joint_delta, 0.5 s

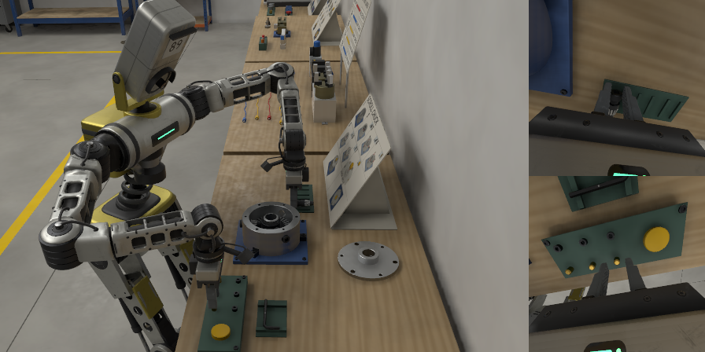R joints 78 60 -80 106 85 -91 19, 431 -281 64, 0 0 -100, 44 -90 0, 30. L joints 103 55 -119 116 -91 71 85, 388 232 26, 0 0 -100, -44 90 0, 21. Torso joints 403. Base. Camera 1008 -1063 912, -43 76 -48, 88 48 -2

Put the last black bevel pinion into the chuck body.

R500500500500500500500499 L550499523504549544303479 B500500500
